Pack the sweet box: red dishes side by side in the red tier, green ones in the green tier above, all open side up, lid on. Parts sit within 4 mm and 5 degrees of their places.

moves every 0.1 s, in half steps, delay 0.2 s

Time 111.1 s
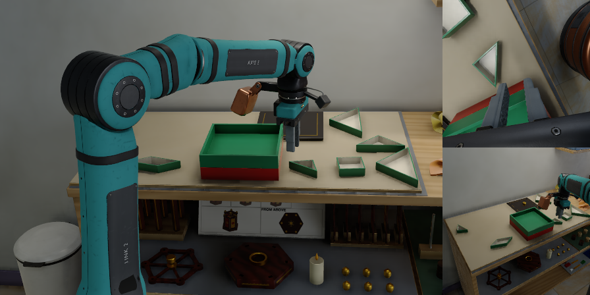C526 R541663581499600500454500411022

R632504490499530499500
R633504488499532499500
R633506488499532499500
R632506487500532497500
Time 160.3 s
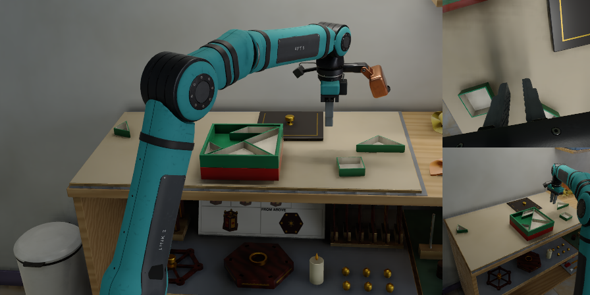C526 R569662614499600500515500599021

R609516489
R580528492
R550540495
R524540497
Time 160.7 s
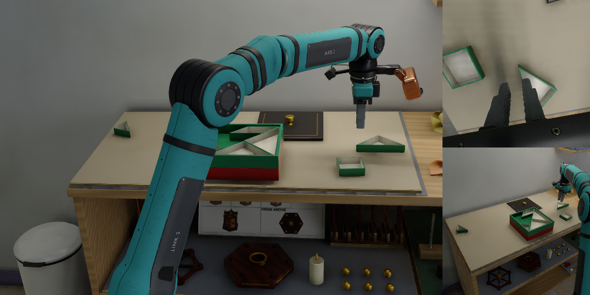C526 R589665612500600500515500599018

R509532498
R501516499
hold
hold
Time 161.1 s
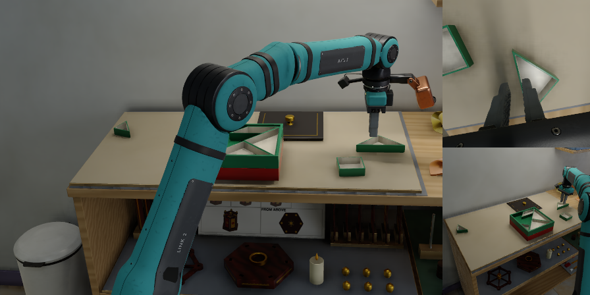C526 R594671612500600500515500599018

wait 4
R496496498
R494496500
hold
hold
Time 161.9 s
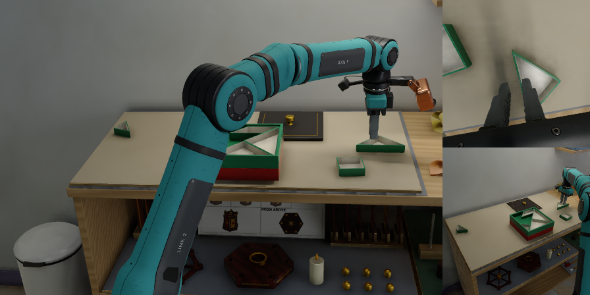C526 R594672612500600500515500599018

hold
R499502501
R498510504
R498520507
R498530507
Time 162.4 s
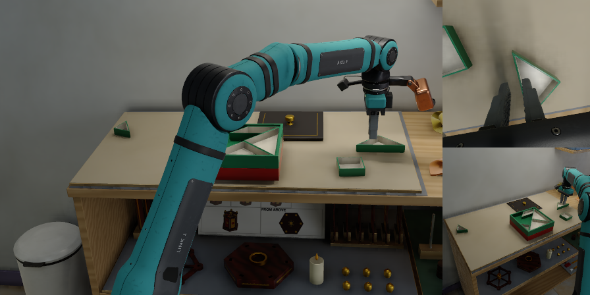C526 R593672612500600500515500599018

R498536504
R500536503
R499530501
R500520500
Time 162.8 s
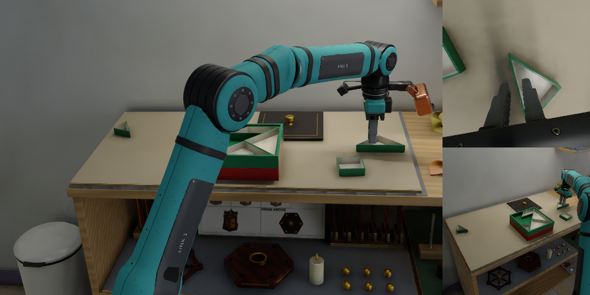C526 R593678613500600500515500599018

R499510499
hold
hold
hold
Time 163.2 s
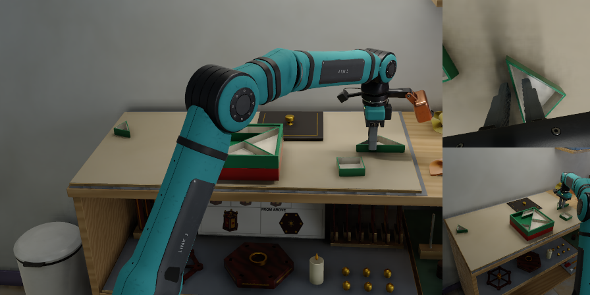C526 R594681613500600500515500599018

R497498500500500500482
hold
hold
hold
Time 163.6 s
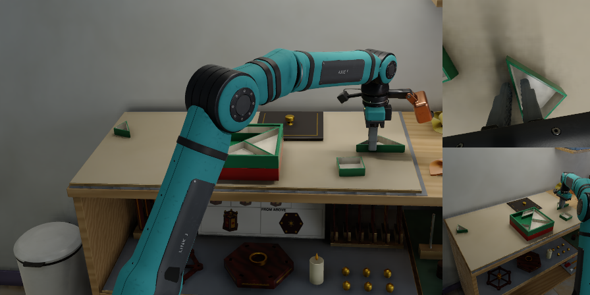C526 R594682613500600500515500599002

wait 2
R497486500
R497472500
R497450500
R497428500
R499404499
